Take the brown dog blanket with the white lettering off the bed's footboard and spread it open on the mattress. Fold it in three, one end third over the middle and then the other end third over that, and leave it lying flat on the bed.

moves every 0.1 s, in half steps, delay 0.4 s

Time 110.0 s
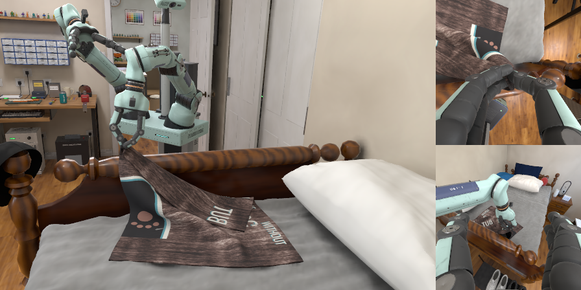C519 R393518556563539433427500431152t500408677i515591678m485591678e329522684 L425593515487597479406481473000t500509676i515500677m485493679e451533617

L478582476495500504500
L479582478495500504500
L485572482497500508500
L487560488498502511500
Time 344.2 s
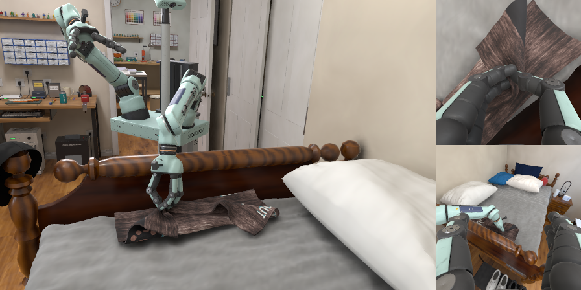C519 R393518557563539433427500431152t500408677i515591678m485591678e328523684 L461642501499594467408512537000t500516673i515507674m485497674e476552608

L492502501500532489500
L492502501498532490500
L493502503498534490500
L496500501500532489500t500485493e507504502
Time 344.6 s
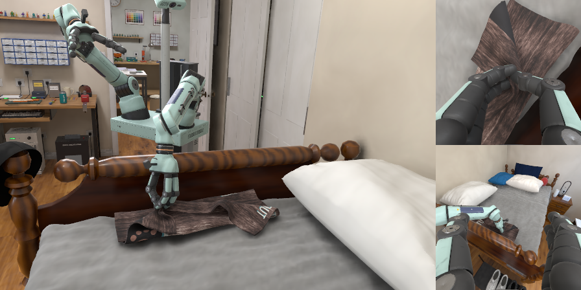C519 R393518557563539433427500431152t500408677i515591678m485591678e328523684 L459642501499595468421519559000t500515673i515507674m485497674e475552608

L496500500500528489500
L496502500499524492500m500510495
L496502501500516496500
L499500503499510498500
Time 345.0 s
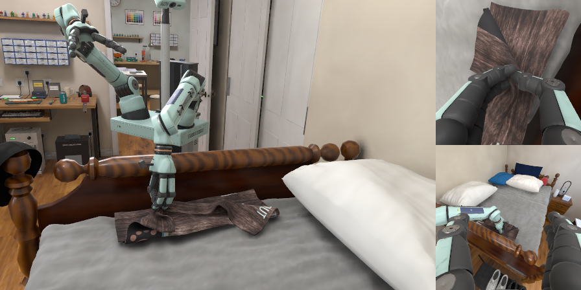C519 R393518557563539433427500431152t500408677i515591678m485591678e328523684 L457642501498595468440525576000t500515672i515507674m485497674e475552608

hold
hold
hold
hold
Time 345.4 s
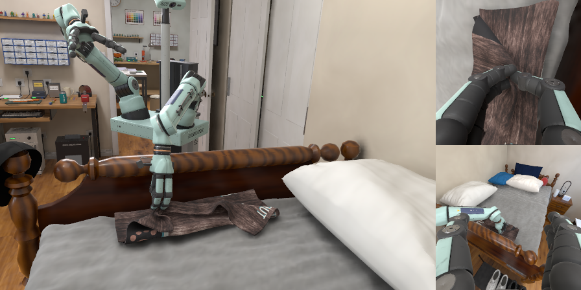C519 R393518557563539433427500431152t500408677i515591678m485591678e328523684 L456642501498595468453527584000t500515672i515507674m485498674e476553607

Lt500487494i500507495m500507496
Lt500498499i500490501m500494501
Lt500511503i500472504m500479504
Lt500516504i500466505m500474504
Lt500517504m500476503
Lt500509502m500488501
Lt500502501i500494500m500496500
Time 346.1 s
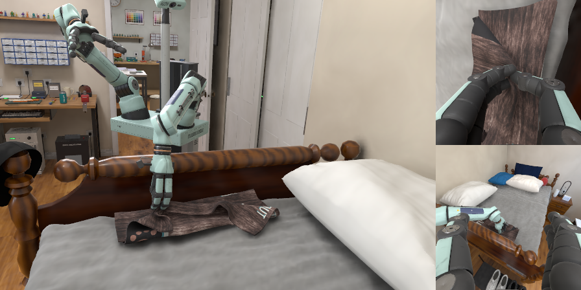C519 R393518557563539433427500431152t500408677i515591678m485591678e328523684 L456642501498594467454528584000t500515672i515505673m485496674e476553608

Lm500501500
L500494500t500502500i500496500m500499500
L501484497
L502466493t500503500m500498500
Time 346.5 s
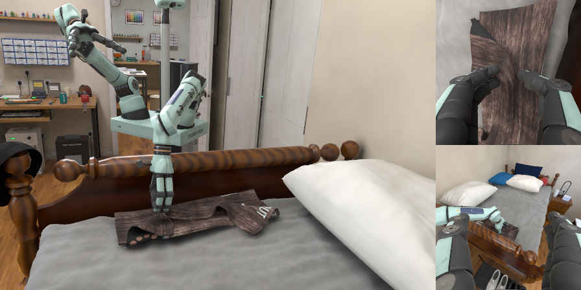C519 R393518557563539433427500431152t500408677i515591678m485591678e328523684 L456642501498595467454528584037t500531676i515473678m485470678e476553608

L503446490t500505500i500494500m500494500
L508438486498494501500t500502500i500497500m500496500
L513448478496482506500t500505500i500494500m500493500
L516470475494474511500t500507500i500493500m500491499
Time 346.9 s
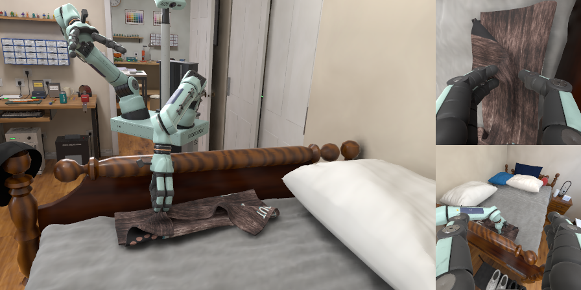C519 R393518557563539433427500431152t500408677i515591678m485591678e328523684 L456641501498595467454528584041t500533677i515469678m485469678e476553608

L518492474492470514500t500508500i500492500m500492500
L520504475490468512500m500495500
L519506476490468512500m500499500
L517506476490468512500
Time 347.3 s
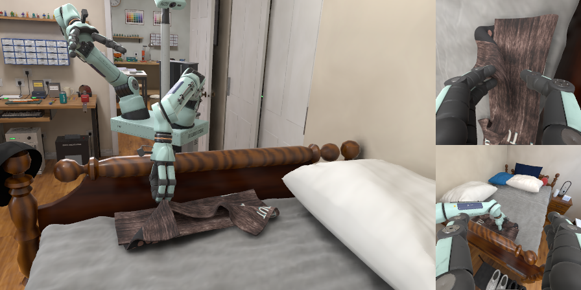C519 R393518557563539433427500431152t500408677i515591678m485591678e328523684 L458630498498594466449528581049t500536677i515465678m485464678e475551608

L519506476490468512500
L519508476490468514500
L519508476489468515500
L518508474488468513500
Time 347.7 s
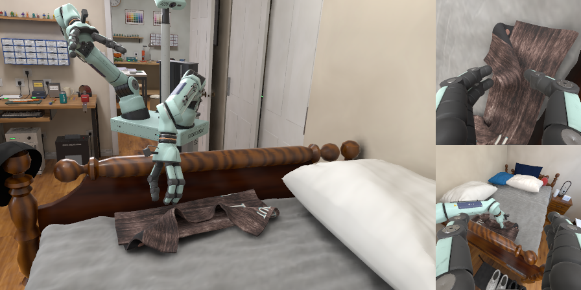C519 R393518557563539433427500431152t500408677i515591678m485591678e328523684 L462629492498591460429527565064t500544677i515458678m485457678e476553608

L519506476490468512500
L517506476490468512500
L518504474490468512500
L517506476492470512500
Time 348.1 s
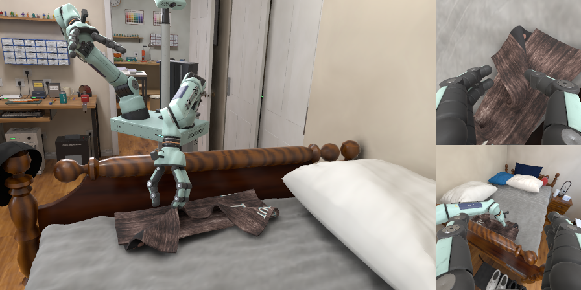C519 R393518557563539433427500431152t500408677i515591678m485591678e328523684 L466631487499588453413523544064t500544677i515458678m485457678e476555607

L514506480492474512500
L510504486493480509500
L507502491495488504500
L502500495498494501500
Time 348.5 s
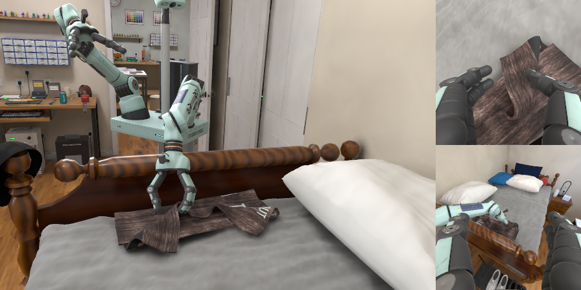C519 R393518557563539433427500431152t500408677i515591678m485591678e328523684 L470632481503585447404516521064t500544677i515458678m485457678e475558606

L501500497
hold
hold
hold
